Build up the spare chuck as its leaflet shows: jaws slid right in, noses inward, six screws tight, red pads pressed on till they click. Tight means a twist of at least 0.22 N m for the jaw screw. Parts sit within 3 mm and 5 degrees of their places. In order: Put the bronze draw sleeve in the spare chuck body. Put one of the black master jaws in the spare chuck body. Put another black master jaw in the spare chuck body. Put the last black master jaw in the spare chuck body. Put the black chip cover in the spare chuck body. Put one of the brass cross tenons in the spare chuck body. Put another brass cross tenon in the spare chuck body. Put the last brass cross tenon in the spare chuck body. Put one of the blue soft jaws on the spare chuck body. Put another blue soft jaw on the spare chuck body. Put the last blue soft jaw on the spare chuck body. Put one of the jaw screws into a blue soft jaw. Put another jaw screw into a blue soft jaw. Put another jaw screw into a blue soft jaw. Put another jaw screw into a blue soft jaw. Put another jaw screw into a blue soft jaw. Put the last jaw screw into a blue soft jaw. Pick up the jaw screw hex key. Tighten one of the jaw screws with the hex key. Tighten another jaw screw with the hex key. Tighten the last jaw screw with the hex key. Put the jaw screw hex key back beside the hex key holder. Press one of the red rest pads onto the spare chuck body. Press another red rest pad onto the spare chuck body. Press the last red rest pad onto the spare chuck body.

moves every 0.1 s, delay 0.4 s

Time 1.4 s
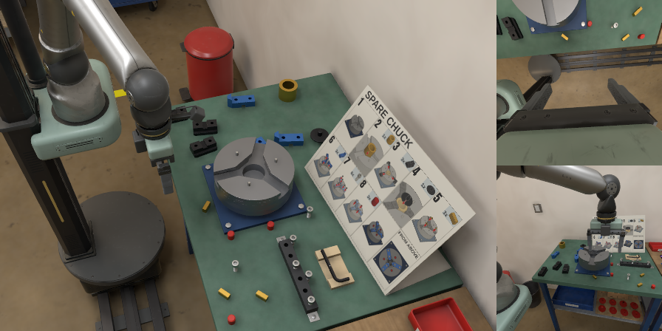C551 R457719426500600500531500405110e404639496

hold
B500496500
B500486500
B500472500
B500458501
B500448501
B500442501
B500440501
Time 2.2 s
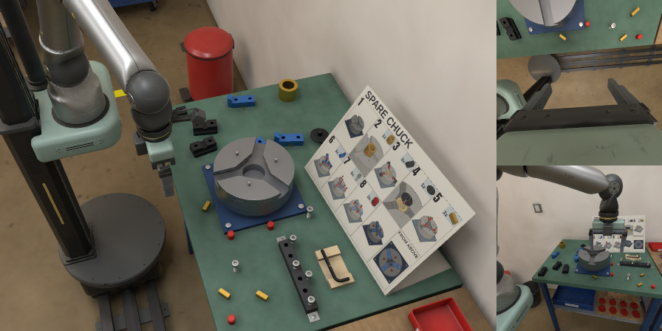C551 R459719421500600500531500405110e406639490

B500442501
B499446501
B499454500
B500464500
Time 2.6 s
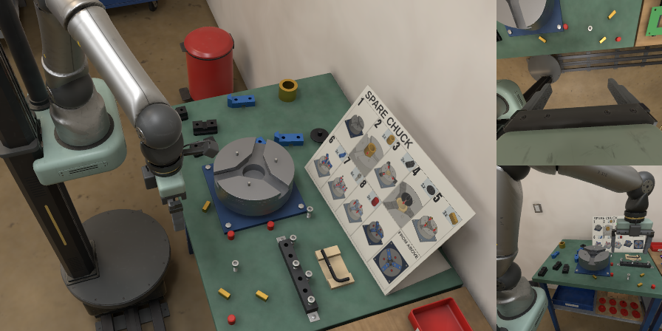C551 R466719401500600500531500405110e411639473

B500478500
B500491500
hold
hold
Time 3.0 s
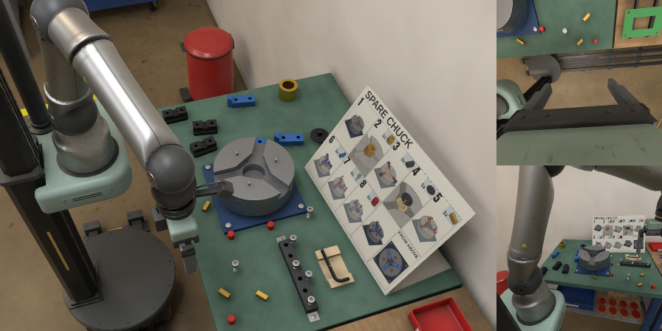C551 R474719377500600500531500405110e420639447

hold
hold
hold
R500492501
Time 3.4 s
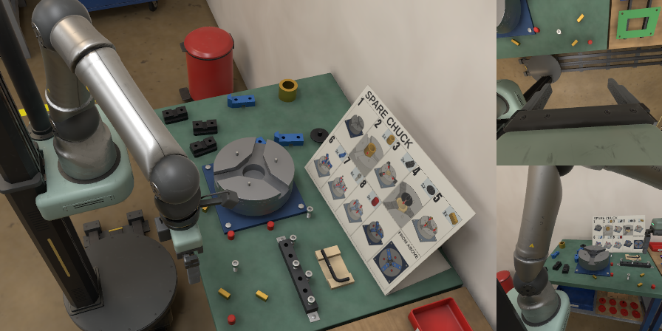C551 R474719376500600500531500405110e420639445

R502484504500500500496
R506485516
R510493529500500500495
R515503541
R518512549500500500495
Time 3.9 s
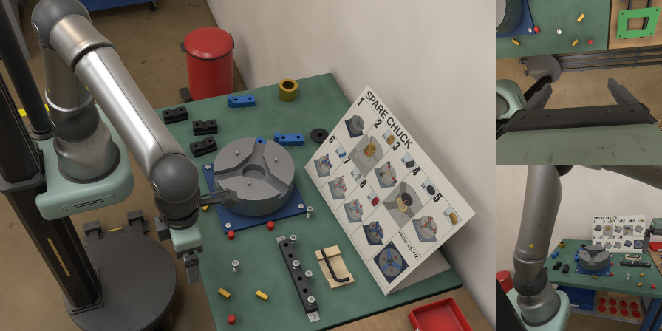C551 R474717376500600500531500405110e420638446

R519516554
R520516556500500500494
R520516557
R520517556501500500494
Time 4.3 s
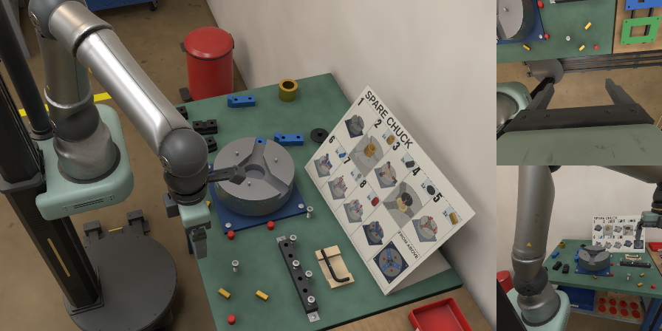C551 R480715390500600500531500405096e417636454

R520517556
R521517557500500500494
R520516557
R520516556501500500495
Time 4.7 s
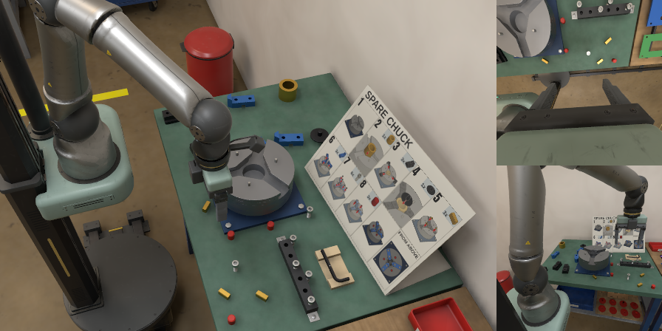C551 R489723415500600499531499405084e416634461

R520517556
R521517557500500500494
R520517557
R520517557501499500494
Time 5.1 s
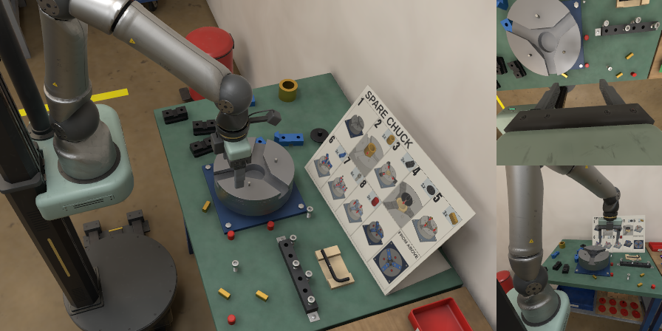C551 R498730440500600499531499405073e420635464

R520517556
R521516556500500499494e528510506
R520516557
R520517556500500500495
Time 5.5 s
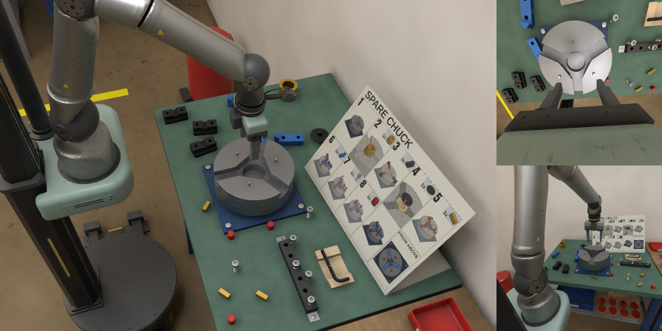C551 R507738465499600499531500405061e429637467

R520517557
R521517557501500499494
R520517556501500499500
R520517556500500500494
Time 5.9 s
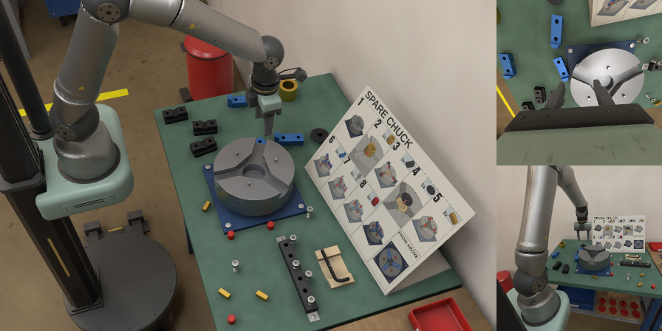C551 R515744486500600499531499405055e438641469

R521517556
R520517556501500499495
R519516554
R518516550500500499497
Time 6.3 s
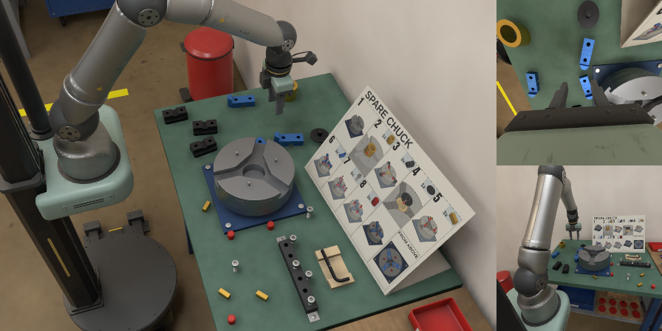C551 R525753514500600500531500405038e456652481

R515520540
R511523529
R506520515
R502515505
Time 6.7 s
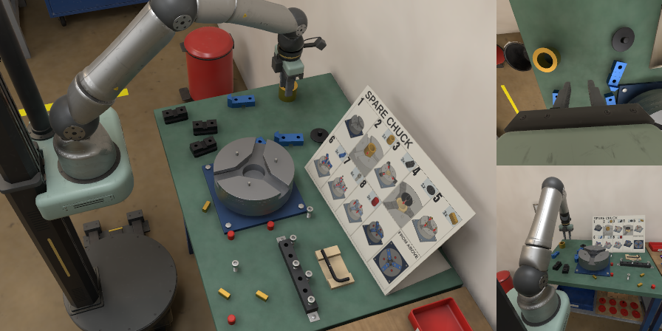C551 R534760539500600500531500405030e467665495

R500508500
hold
hold
hold
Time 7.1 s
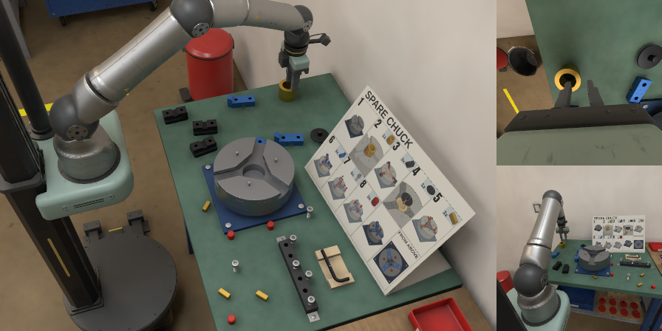C551 R538768549500600499531499405030e471672501

hold
hold
hold
R500507500
R500513500
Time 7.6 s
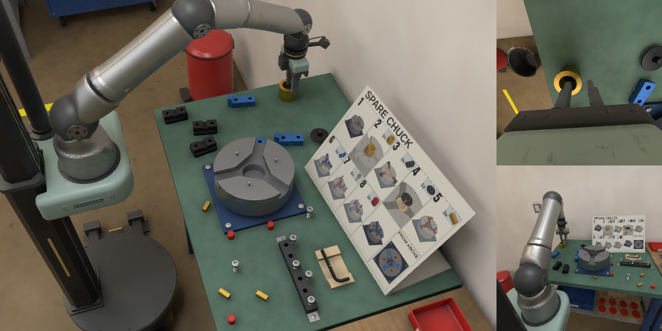C551 R538770549500600500531500405030e472673501

R500515500500500501500
R500513501
R500508500
hold
hold
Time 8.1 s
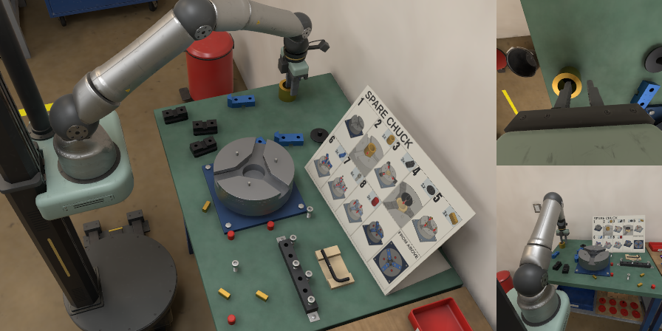C551 R538774549500600500531500405030e473675501

R500500500500500500470
hold
hold
R500500500
